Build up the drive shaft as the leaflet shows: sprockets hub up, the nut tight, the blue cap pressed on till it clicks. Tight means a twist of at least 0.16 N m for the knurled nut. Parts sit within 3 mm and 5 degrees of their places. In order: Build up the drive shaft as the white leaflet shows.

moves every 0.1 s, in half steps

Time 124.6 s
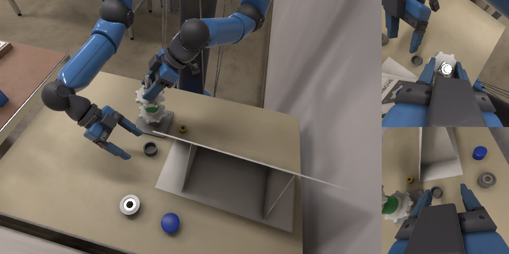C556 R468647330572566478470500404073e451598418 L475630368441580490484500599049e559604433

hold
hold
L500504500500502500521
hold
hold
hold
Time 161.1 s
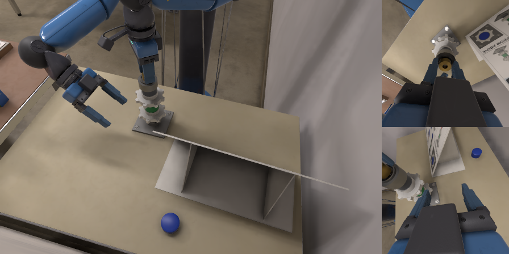C556 R457629346571565473464500407079e452578432 L477614369500600500543500410036e538570419

L501498502500498500500
L501500502500500500480
hold
hold
hold
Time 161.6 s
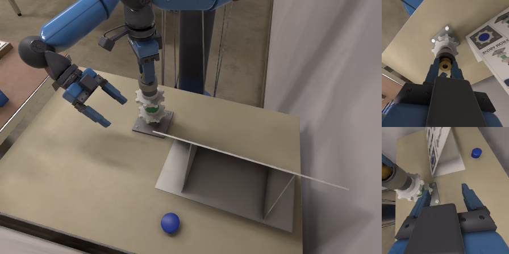C556 R457629346571565473464500407079e452578432 L477614369500600500544500410031e538570419

hold
hold
L500498500500508500500
L500498500500546500500
L500498500500586500500
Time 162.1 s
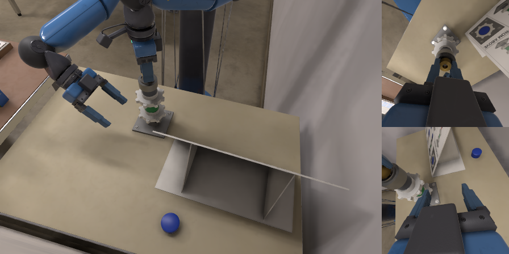C556 R457629346571565473464500407079e452578432 L477614369500600500521500402028e538570419

L500500500500604500500
L500500500500608500500
L500500500500608500500
L500500500502608499500
L500500500502608499500
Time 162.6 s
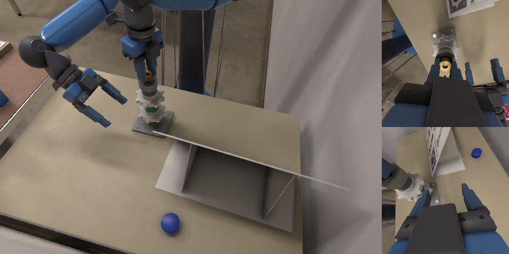C556 R457629346571565473464500407079e452578432 L477614369500600500427500432027e538570419

L500500500500608500500
L500500500500608500500
L500500500500606500500
L500500500500606500500
L500500500500608500500
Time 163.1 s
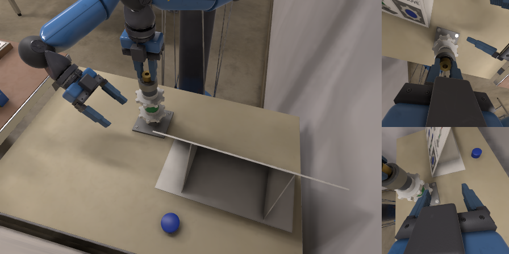C556 R457629346571565473464500407079e452578432 L477614369500600500404500528027e538570419

L500500500500608500500
L500500500500608500500
L500500500500608500500
L500500500500608500500
L500500500500608500500
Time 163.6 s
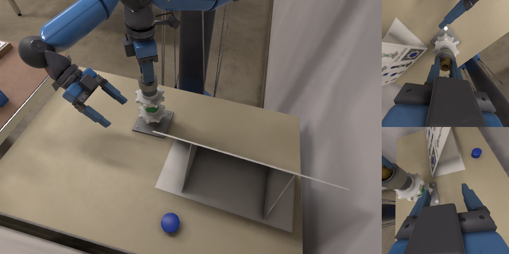C556 R457629346571565473464500407079e452578432 L477614369500600500475500597027e538570419

L500500500500608500500
L500500500500608500500
L500500500500608500500
L500500500500608500500
L500500500500608500500
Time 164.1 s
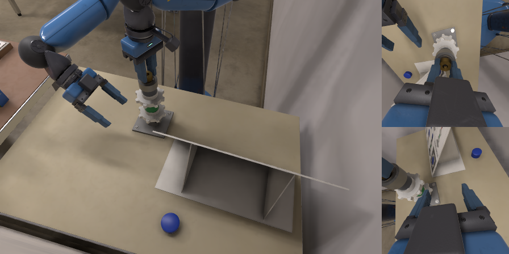C556 R457629346571565473464500407079e452578432 L477614369500600500571500571027e538570419

L500500500500608500500
L500500500500608500500
L500500500500608500500
L500500500500608500500
L500500500500608500500
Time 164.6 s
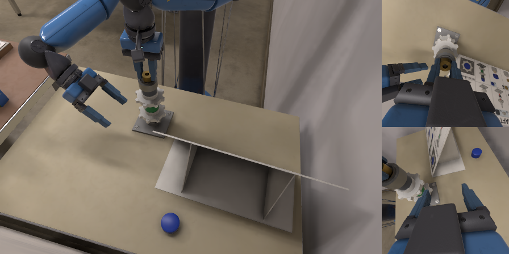C556 R457629346571565473464500407079e452578432 L477615369500600500597500476027e538570419

L500500500500600500500
L500500500500562500500
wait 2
L500498500500500500500
L500498500500500500513
hold
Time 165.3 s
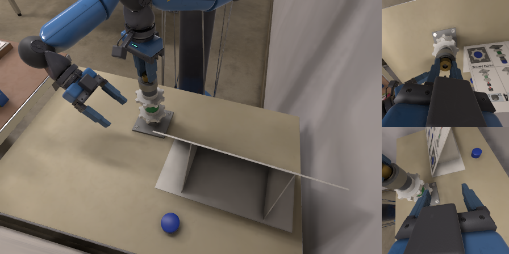C556 R457629346571565473464500407079e452578432 L477615369500600500581500441027e538570419

hold
hold
hold
hold
L501500502500492500500
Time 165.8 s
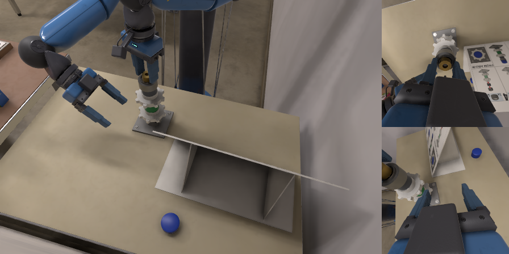C556 R457629346571565473464500407079e452578432 L477614369500600500582500442040e538570419

L501500502500454500500
L500500500500414500500
L500500500500396500500
L500500500500394500500
L500500500500392500500
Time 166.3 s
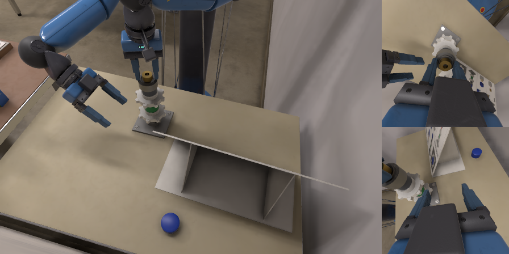C556 R457629346571565473464500407079e452578432 L477614369500600500599500513040e538570419

L500500500500392500500
L501500502500394500500
L501498502500392500500
L500498500500392500500
L500500500500392500500
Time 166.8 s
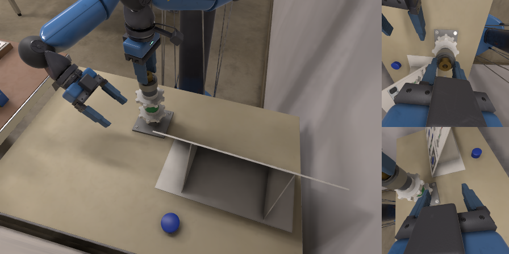C556 R457629346571565473464500407079e452578432 L477614369500600500530500595040e538570419

L500500500500392500500
L500500500500392500500
L500500500500392500500
L501500502500392500500
L501498502500392500500
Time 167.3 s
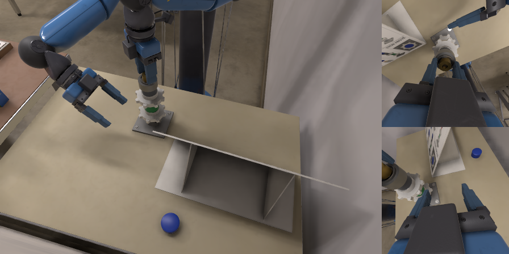C556 R457629346571565473464500407079e452578432 L477615369500600500433500574040e538570419

L500498500500392500500
L500500500500394500500
L502500499500394500500
L502500499500392500500
L500500500500392500500
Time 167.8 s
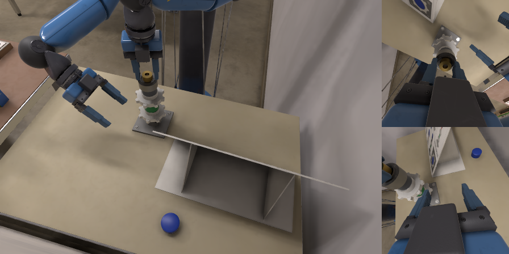C556 R457629346571565473464500407079e452578432 L478615369500600500402500480040e538570419

L500500500500392500500
L500498500500392500500
L501498502500392500500
L501500502498394501496
L500500500498394501500
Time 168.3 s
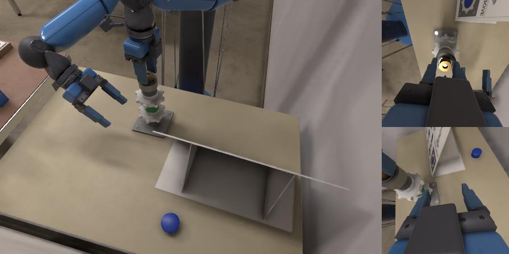C556 R457629346571565473464500407079e452578432 L478615369500600500466500406040e538570419

L500498500500392500500
L500498500500392500500
L500500500500400500500
L500500500500438500500
L500500500500478500500
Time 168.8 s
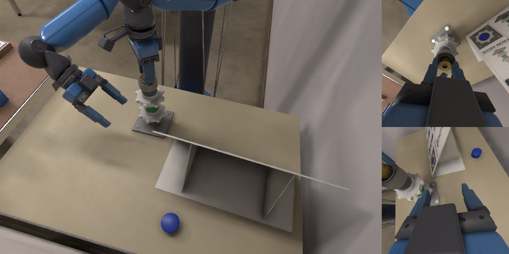C556 R457629346571565473464500407079e452578432 L478614369500600500544500410036e538570419

hold
L501500502500502500480
hold
hold
hold
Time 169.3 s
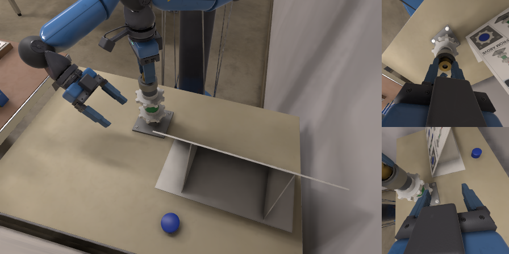C556 R457629346571565473464500407079e452578432 L478615369500600500544500410034e538570419

hold
hold
L500498500500506500500
L500500500500546500500
L500500500500586500500
